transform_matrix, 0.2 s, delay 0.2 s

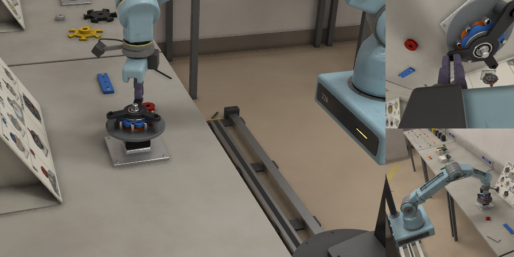R 657 -28 116, -1 0 -100, 37 93 0, 7. Base. Camera 921 1212 743, -26 -83 -49, -96 29 2
matrix: -0.927 0.374 -0.006 0.657 0.374 0.927 0.004 -0.028 0.007 0.001 -1.000 0.116; gripper: 0.007
base: 0.000 0.000 0.000

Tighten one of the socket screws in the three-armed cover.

matrix: -0.565 0.825 -0.004 0.656 0.825 0.565 0.005 -0.028 0.006 0.000 -1.000 0.116; gripper: 0.005
